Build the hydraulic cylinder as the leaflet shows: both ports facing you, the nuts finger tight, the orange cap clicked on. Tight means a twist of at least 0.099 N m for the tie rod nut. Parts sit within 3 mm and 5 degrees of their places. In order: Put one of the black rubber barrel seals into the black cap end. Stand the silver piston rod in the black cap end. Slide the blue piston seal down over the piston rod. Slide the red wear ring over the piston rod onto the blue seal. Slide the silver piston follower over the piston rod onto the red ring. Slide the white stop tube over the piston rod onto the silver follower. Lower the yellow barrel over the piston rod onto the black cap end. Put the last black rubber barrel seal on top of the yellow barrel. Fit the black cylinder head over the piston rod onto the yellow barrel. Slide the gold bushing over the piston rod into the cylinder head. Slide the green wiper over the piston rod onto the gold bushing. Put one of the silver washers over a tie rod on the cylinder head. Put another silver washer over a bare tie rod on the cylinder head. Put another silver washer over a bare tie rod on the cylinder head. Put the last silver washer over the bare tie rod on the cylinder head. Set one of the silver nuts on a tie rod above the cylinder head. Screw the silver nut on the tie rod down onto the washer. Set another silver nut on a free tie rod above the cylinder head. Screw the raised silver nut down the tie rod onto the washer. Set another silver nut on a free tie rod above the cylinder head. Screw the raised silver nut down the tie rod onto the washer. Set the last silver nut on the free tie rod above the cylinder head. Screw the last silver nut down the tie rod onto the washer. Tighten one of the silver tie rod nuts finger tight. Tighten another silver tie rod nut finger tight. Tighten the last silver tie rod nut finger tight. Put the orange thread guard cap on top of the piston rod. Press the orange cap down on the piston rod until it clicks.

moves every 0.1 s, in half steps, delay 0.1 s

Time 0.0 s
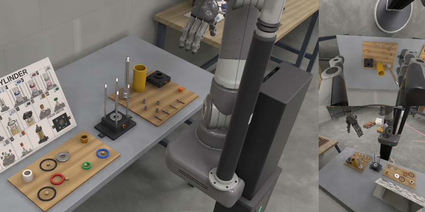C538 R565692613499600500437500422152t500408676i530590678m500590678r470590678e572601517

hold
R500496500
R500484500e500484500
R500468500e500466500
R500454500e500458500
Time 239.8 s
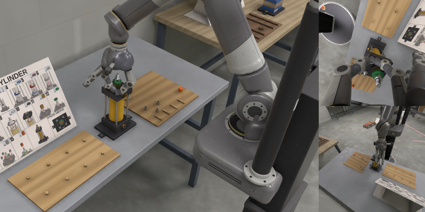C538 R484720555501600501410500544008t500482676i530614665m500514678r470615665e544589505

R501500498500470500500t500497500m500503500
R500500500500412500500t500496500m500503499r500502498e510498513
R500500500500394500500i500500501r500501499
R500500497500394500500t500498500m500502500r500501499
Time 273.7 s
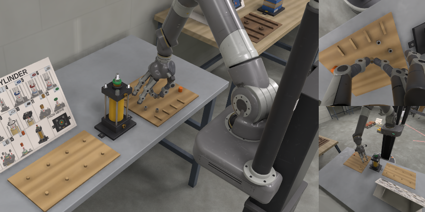C538 R527757605497600500407497463007t500484675i530597675m500514678r470600674e549610550

R500394500
R500392500e520450447
R500390500498498499500i500499501r500497501
R493390497
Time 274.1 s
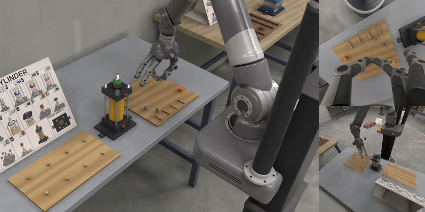C538 R528733605496600500407497463007t500484675i530595676m500514678r470597675e555598539

R486396492498496499500
R468404479498490499500
R447416467498482499500
R427440454498476499500
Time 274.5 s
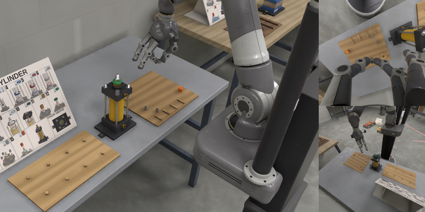C538 R523710602496600500410497457007t500484675i530595677m500514678r470595676e561589528

R415462447498472499500
R409478444500470500500
R407486443500470500500
R410494440498470499500
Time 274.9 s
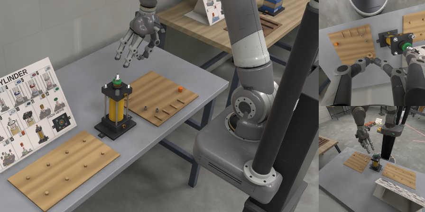C538 R504702590497600499421497439007t500484675i530595677m500514678r470595676e559587522

R413506442500470500500
R424532451500474500500
R439554461499480502500e455524505
R465558480499488502500
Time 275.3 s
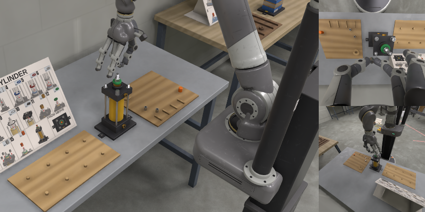C538 R486707578498600499436498424007t500484675i530595677m500514678r470595676e552589521

R489546494
R503526500
hold
R500502500
